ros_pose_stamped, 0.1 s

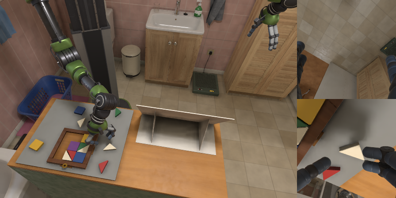R 624 -98 67, 14 5 -99, -26 96 1, 46, tips 0 -32 130, 12 31 131, -12 31 131. L 546 753 415, 10 11 -99, -99 0 -10, 126, tips 0 75 145, 12 -74 147, -12 -74 147. Base. Camera 1108 -76 897, -60 26 -75, 36 93 3
right_pose: {position: {x: 0.6244, y: -0.0983, z: 0.0675}, orientation: {x: -0.132, y: 0.989, z: 0.014, w: 0.070}}
right_gripper: {position: 0.0455}
right_thumb: {thumb_x: 0.0000, thumb_y: -0.0316, thumb_z: 0.1298}
right_index: {index_x: 0.0115, index_y: 0.0310, index_z: 0.1311}
right_middle: {middle_x: -0.0115, middle_y: 0.0310, middle_z: 0.1310}
left_pose: {position: {x: 0.5463, y: 0.7527, z: 0.4147}, orientation: {x: -0.706, y: 0.704, z: 0.001, w: 0.073}}
left_gripper: {position: 0.1261}
left_thumb: {thumb_x: 0.0000, thumb_y: 0.0752, thumb_z: 0.1454}
left_index: {index_x: 0.0115, index_y: -0.0741, index_z: 0.1465}
left_middle: {middle_x: -0.0115, middle_y: -0.0741, middle_z: 0.1465}
base: {forward: 0.0000, left: 0.0000, turn_left: 0.000}

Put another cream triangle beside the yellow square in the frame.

right_pose: {position: {x: 0.6320, y: -0.0882, z: 0.0605}, orientation: {x: -0.389, y: 0.921, z: 0.004, w: 0.013}}
right_gripper: {position: 0.0454}
right_index: {index_x: 0.0115, index_y: 0.0311, index_z: 0.1310}
right_middle: {middle_x: -0.0115, middle_y: 0.0312, middle_z: 0.1310}
left_pose: {position: {x: 0.5459, y: 0.7524, z: 0.4148}, orientation: {x: -0.706, y: 0.704, z: 0.001, w: 0.073}}
base: {forward: 0.0001, left: 0.0000, turn_left: 0.001}
